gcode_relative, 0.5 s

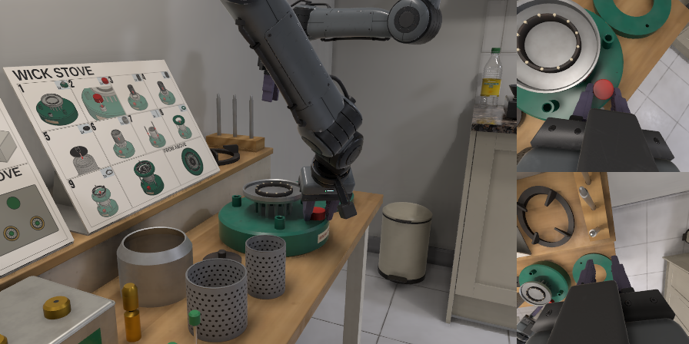R 469 -291 259, 14 1 -99, 7 -100 0, 32. L 184 31 70, 33 -47 -82, -82 -57 0, 35. Base. Camera -135 834 400, 48 -83 -27, -87 -50 0

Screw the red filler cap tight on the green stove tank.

T2 G91 G1 X0.1 Y-0.2 Z-0.1 A-0.2 B0.1 C-0.6 S50.1
